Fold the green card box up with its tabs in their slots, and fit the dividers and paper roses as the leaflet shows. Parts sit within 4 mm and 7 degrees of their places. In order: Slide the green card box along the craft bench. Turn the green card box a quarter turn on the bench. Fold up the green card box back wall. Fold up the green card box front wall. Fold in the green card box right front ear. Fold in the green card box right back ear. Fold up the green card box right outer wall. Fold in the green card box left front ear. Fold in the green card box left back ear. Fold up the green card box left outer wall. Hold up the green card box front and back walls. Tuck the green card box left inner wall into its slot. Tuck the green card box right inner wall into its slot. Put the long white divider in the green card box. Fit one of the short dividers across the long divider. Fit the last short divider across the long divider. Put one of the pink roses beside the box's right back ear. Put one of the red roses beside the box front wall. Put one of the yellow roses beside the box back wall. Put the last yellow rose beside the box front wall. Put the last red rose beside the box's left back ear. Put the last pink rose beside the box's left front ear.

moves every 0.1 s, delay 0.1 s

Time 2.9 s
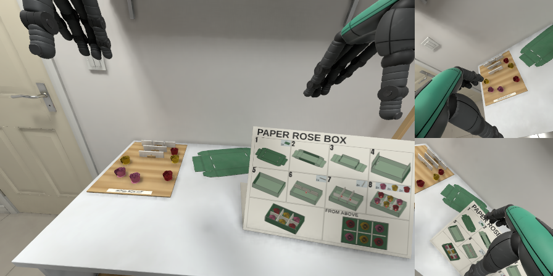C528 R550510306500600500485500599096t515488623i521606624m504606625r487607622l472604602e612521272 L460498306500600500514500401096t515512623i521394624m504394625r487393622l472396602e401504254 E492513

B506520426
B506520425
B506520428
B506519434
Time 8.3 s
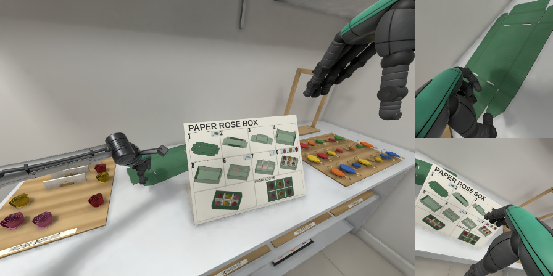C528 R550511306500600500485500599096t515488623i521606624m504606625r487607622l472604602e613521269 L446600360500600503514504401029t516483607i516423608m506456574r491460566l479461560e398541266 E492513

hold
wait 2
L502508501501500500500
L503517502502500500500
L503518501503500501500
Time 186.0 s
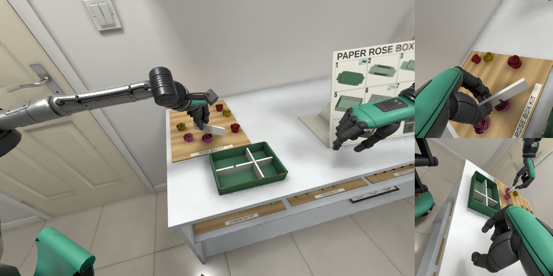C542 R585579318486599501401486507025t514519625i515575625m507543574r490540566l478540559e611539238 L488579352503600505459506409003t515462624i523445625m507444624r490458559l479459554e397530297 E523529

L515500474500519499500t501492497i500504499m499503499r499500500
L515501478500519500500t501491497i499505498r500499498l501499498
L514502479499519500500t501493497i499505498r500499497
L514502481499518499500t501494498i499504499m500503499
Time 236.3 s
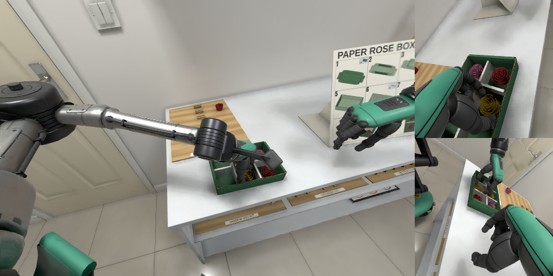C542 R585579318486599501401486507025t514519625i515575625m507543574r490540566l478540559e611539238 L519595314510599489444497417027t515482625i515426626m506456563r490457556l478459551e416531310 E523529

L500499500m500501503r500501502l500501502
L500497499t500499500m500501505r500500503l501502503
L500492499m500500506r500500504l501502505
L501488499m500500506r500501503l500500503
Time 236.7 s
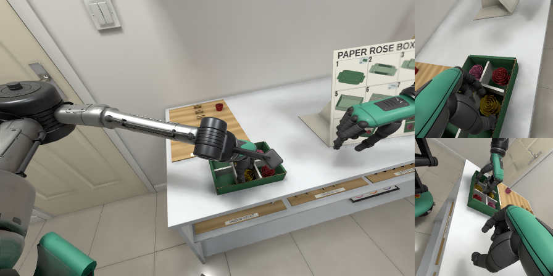C542 R585579318486599501401486507025t514519625i515575625m507543574r490540566l478540559e611539238 L519594314510599489444497417027t515482625i515426626m506457566r490458558l478460553e416531310 E523529

L501484500m500500505r500503504l500500502
L500482500r500503504l500500502
L499479500m500500502r500501505e499489498
L500478500r500500502l500500502e499487498
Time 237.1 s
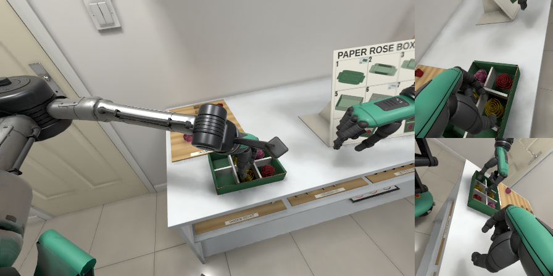C542 R585579318486599501401486507025t514519625i515575625m507543574r490540566l478540559e611539238 L519587314510599489444497417026t515482625i515425626m506457573r490460563l478461557e416528309 E523529

L500486500m500500501r500500502
L500495500r500500501l501500502
hold
hold
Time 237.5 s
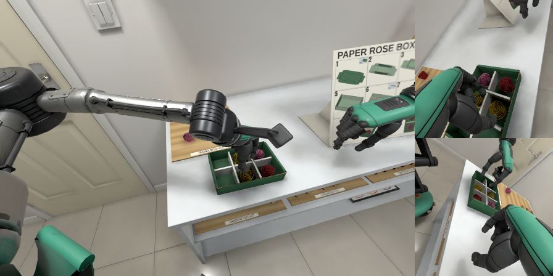C542 R585579318486599501401486507025t514519625i515575625m507543574r490540566l478540559e611539238 L519582314510599489444497417026t515482625i515425626m506457574r490460566l478461559e415525309 E523529

L494496518502500503500t500502500i500498500
L488493537504500506500
L485492546505500507500t500505500i500495500
L485492548506500507500
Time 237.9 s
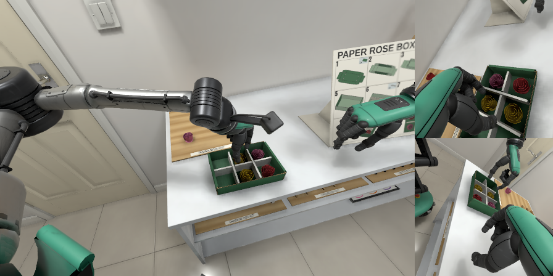C542 R585579318486599501401486507025t514519625i515575625m507543574r490540566l478540559e611539238 L516580324504600493444497417028t515483625i515424626m506457574r490460566l479461560e414524308 E523529

L485493549506500507500e500495499
L486494550506500507500e502494500
L489497552506500506500t500503500i500497500e507497503
L491501554505500506500t500502500e510500505
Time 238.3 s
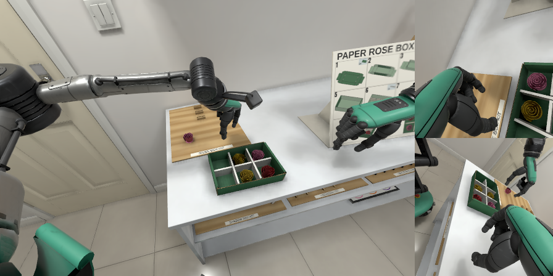C542 R585579318486599501401486507025t514519625i515575625m507543574r490540566l478540559e611539238 L509578347494600501444498417034t515487625i515420626m506457574r490460566l479461560e414523308 E523529

L494505554505500505500e514504507
L496506553505500504500e518504508
L496506553504500504500e521503508
L496506553504500504500e524502508
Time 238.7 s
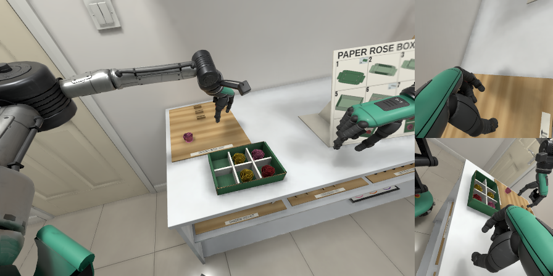C542 R585579318486599501401486507025t514519625i515575625m507543574r490540566l478540559e611539238 L506580370486599507444498417037t515488625i515417626m506457574r490460566l479461560e421524311 E523529

L498507552504500503500
L499507552504500503500
L499506552504500503500
L499506550504500503500
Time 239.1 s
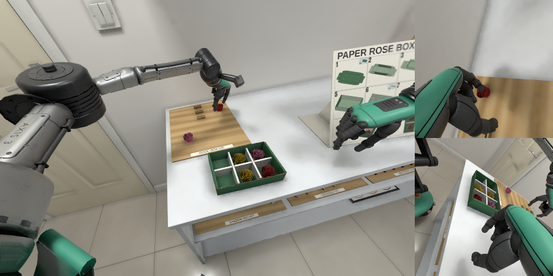C542 R585579318486599501401486507025t514519625i515575625m507543574r490540566l478540559e611539238 L505582394481597511444498417037t515488625i515417626m506457574r490460566l479461560e433526314 E523529

L499505542504500503500
L499503532504500502500
L500501517
L501501505
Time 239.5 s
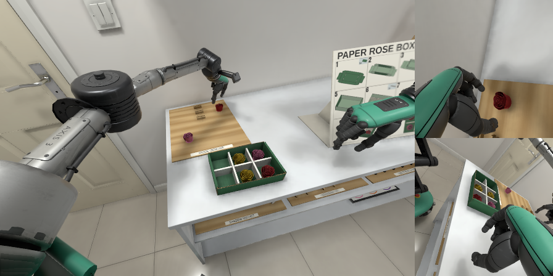C542 R585579318486599501401486507025t514519625i515575625m507543574r490540566l478540559e611539238 L504584411477596515444499417037t515488625i515417626m506457574r490460566l479461560e450531316 E523529

hold
hold
L502511501
L504521501
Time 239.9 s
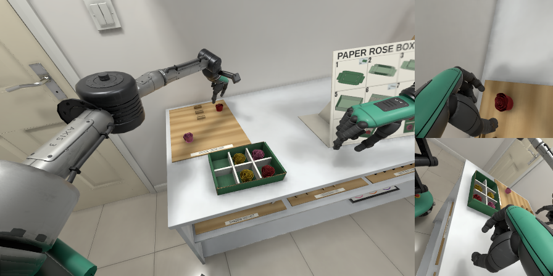C542 R585579318486599501401486507025t514519625i515575625m507543574r490540566l478540559e611539238 L504585411477596516444500417037t515488625i515417626m506457574r490460566l479461560e452532316 E523529

L503525501
L501521500
L500513499
hold
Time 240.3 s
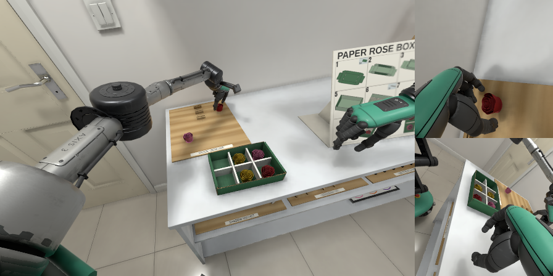C542 R585579318486599501401486507025t514519625i515575625m507543574r490540566l478540559e611539238 L505595412477596516444500417037t515488625i515417626m506457574r490460566l479461560e454537316 E523529

hold
hold
Lt500495500i500505500
hold
Lt500495500i500505500
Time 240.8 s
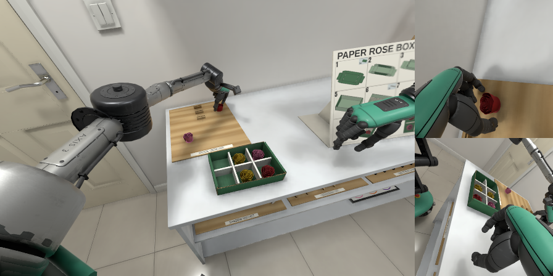C542 R585579318486599501401486507025t514519625i515575625m507543574r490540566l478540559e611539238 L505595412477596516444500417033t515486625i515420626m506457574r490460566l479461560e454538316 E523529

Lt500496500i500505500
Lt500496500i500506500
Lt500496500i500506500
Lt500496500i500506500
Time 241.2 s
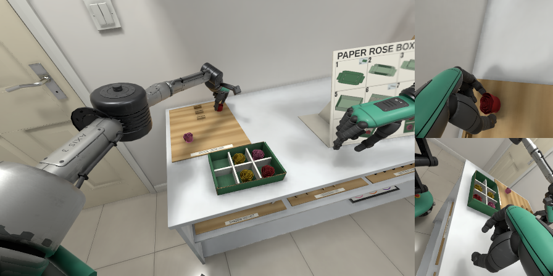C542 R585579318486599501401486507025t514519625i515575625m507543574r490540566l478540559e611539238 L505595412477596516444500417025t515481625i515427626m506457574r490460566l479461560e454538316 E523529

Lt500495500i500506500
Lt500497499i500504499
Lt501493498i501508498m500500498r500499498l500500498
L500496500t501488497i502512497m500500497r500500497
L500490500m500500497r500500497l501500497
L500486499t501488498m500500497r500500497e499490501
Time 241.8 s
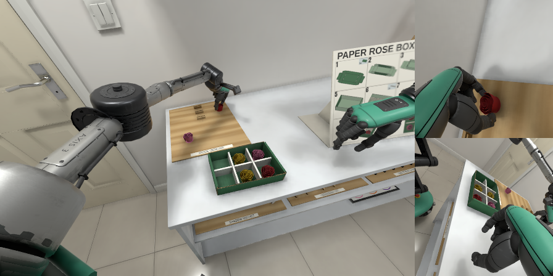C542 R585579318486599501401486507025t514519625i515575625m507543574r490540566l478540559e611539238 L505595412477596516444500417021t515479624i515430625m506457572r490460564l479461558e454537316 E523529

L499484499i501512497m500500497r500500497l501500498
L499481500m500500497r500500497l500500498
L500479500m500500497r500500497l500500498
L500483499
